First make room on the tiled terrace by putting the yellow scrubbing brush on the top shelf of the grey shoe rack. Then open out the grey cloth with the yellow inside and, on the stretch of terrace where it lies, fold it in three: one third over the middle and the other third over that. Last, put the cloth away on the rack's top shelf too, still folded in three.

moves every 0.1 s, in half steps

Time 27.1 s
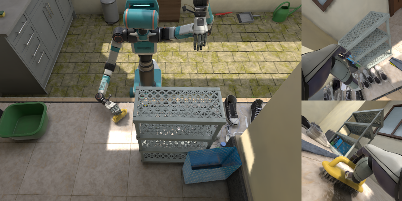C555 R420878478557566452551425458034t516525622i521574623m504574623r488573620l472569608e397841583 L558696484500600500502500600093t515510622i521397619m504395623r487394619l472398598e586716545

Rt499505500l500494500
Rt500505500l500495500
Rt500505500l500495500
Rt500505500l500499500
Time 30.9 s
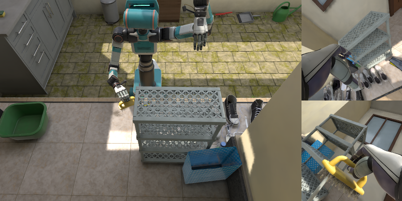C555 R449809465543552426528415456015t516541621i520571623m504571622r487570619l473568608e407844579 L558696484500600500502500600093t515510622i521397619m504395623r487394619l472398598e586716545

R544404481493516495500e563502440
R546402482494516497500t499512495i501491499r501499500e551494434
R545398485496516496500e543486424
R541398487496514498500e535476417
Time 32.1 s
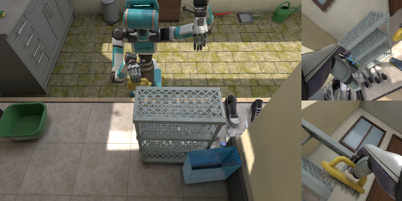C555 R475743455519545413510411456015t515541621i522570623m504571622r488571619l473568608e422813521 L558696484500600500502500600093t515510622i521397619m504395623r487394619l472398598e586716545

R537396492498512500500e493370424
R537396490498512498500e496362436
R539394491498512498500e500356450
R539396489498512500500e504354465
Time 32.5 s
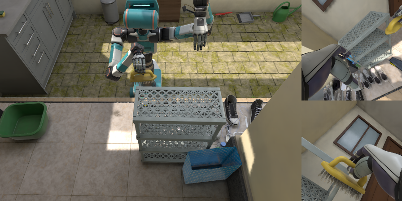C555 R483720452511544411505410456015t515541621i522570623m504571622r488571619l473568608e421783507 L558696484500600500502500600093t515510622i521397619m504395623r487394619l472398598e586716545

R538404479498510500500e508364479
R534414466498508500500e523394491
R531436440498504500500e536432498
R529456420498502500500t501512495r500497499e538458500
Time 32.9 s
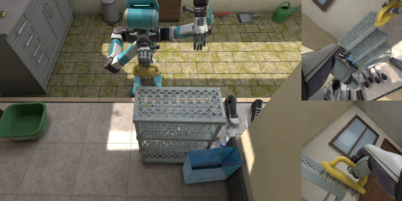C555 R491702444504543410502410457015t515541621i522570623m504571622r488571619l473568608e426759504 L558696484500600500502500600093t515510622i521397619m504395623r487394619l472398598e586715545

R521478405e534474500
R514490396e530480502
R505498393e532480502
R503506393e527472505
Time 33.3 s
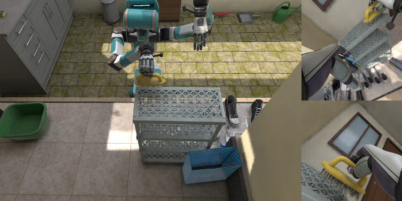C555 R494699421503543410502410457014t515541621i522570623m504571622r488570619l473568608e434752505 L558696484500600500502500600093t515510622i521397619m504395623r487394619l472398598e586716545

R505512393e525452509
R502512399e530442515
R500516417e538450516
R500522436e540468517
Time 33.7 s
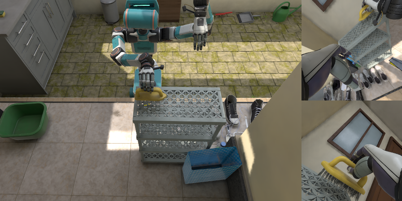C555 R494702400503543410502410457014t515541621i522570623m504571622r488570619l473568608e441741508 L558696484500600500502500600093t515510622i521397619m504395623r487394619l472398598e586716545

R501522462i499491498r500499500e527486511
R502520484e510494501
R502512496
hold
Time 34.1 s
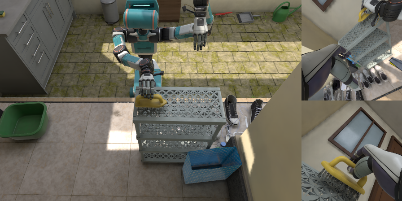C555 R494705394504543410502410457014t515541621i521570623m504571622r488570619l473568608e445739509 L558696484500600500502500600093t515510622i521397619m504395623r487394619l472398598e586716545

hold
hold
hold
hold
R500500500506500499500
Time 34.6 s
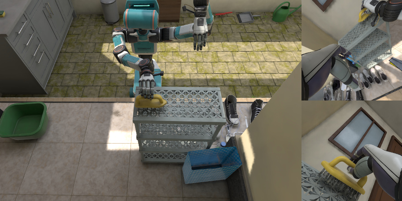C555 R494706394504543410502410457014t515541621i521570623m504571622r488570619l473568608e444739509 L558696484500600500502500600093t515510622i521397619m504395623r487394619l472398598e586716545

R500500500518500500500
R502498502524500501500e533460520 Le500498500
R500500504527500503500t502511496r500498500
R498500504520500502500
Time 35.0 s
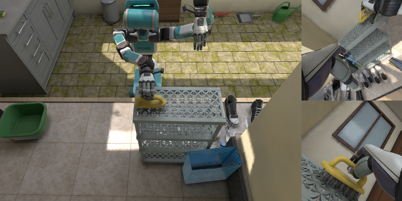C555 R494707394504557418503418443014t515541621i521570623m504571622r488570619l473568608e452732513 L558696484500600500502500600093t515510622i521397619m504395623r487394619l472398598e586716545

R500506502510500501500
R498508502
R498512502e471502489
R498512500
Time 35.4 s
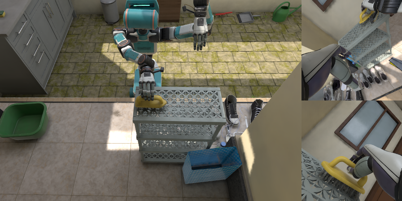C555 R494708395504560420503420440014t515541621i521570623m504571622r488570620l473568608e452731513 L558696484500600500502500600093t515510622i521397619m504395623r487394619l472398598e586716545

R500498500
Rr500497499
hold
R498498500
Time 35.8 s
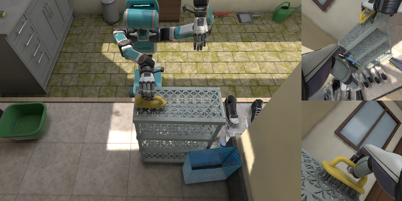C555 R494708395503560420503420440014t516541621i521571623m504571622r487570619l473568608e453730514 L558696484500600500502500600093t515510622i521397619m504395623r487394619l472398598e586716545

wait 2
Rt500509496i500492499r500499500
Rt500503499i500497500m500499500
Rt500499500i500501500m500501500r500501500
R498498500l500501500
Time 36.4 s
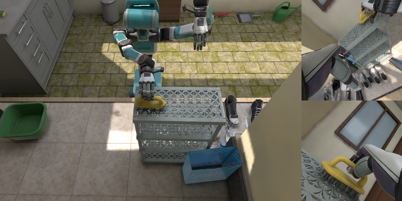C555 R494708395504560420503420440016t516540622i521571623m504571622r487570619l473568608e453730514 L558696484500600500502500600093t515510622i521397619m504395623r487394619l472398598e586716545

Ri500501500m500501500r500501500l500502500
Rt500499500i500501500m500502500r500502500
Rt500498500i500503500m500503500r500503500l500503500
Rt500492500i500506500m500506500r500505500l500504500
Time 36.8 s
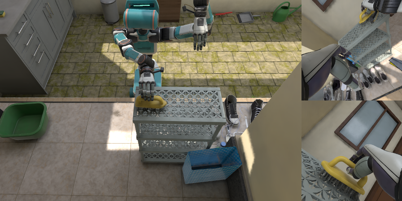C555 R494708395504560420503420440020t516538622i521573623m504573622r487572619l473570608e454730514 L558696484500600500502500600093t515510622i521397619m504395623r487394619l472398598e586716545

Rt500488500i500505500m500504500l500504500
Rt499487500i500502500r500502500
Rm500499500r500499500
Ri500498500r500498500
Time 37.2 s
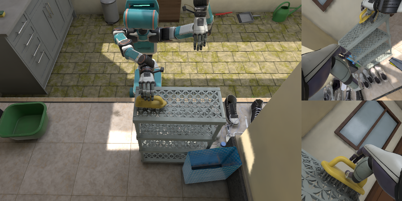C555 R494708395504560420503420440037t515525622i521577623m504577622r487575619l473574608e454730514 L558696484500600500502500600093t515510622i521397619m504395623r487394619l472398598e586716545

Ri500498500m500498500r500497500
R500496502i500497500m500498501
Ri500497500m500497501
R500494504i500497500
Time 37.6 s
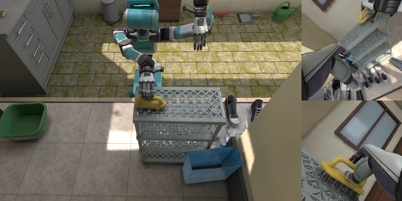C555 R494708395504561420503420440035t515523622i521574623m504574623r487573619l473574608e454730514 L558696484500600500502500600093t515510622i521397619m504395623r487394619l472398598e586716545

R499494508m500498500
R499490524
R501488542
R499488563
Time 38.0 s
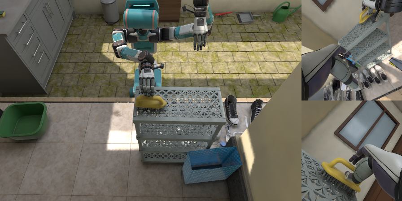C555 R494706401503560420503420440034t515523622i521572623m504572623r487572619l473574608e444729512 L558696484500600500502500600093t515510622i521397619m504395623r487394619l472398598e586716545

R499490581e409488495
R495496595e409488501
R492504604e416494504
R493512608e426496507
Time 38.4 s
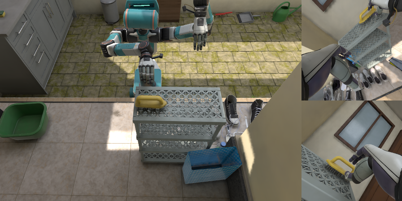C555 R493706422504560420503420440034t515523622i521572623m504572623r487572619l473574608e424728511 L558696484500600500502500600093t515510622i521397619m504395623r487394619l472398598e586716545

R493514610e441492509
R493512608e449490512
R494512599
R495510575
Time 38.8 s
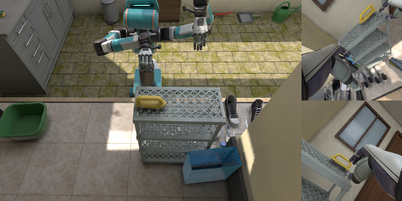C555 R492709444504560420503420441034t515523622i521572623m504572623r487572619l473574608e412726513 L558696485500600500502500600093t515510622i521397619m504395623r487394619l472398598e586716545

R498508551
R499502526
hold
hold
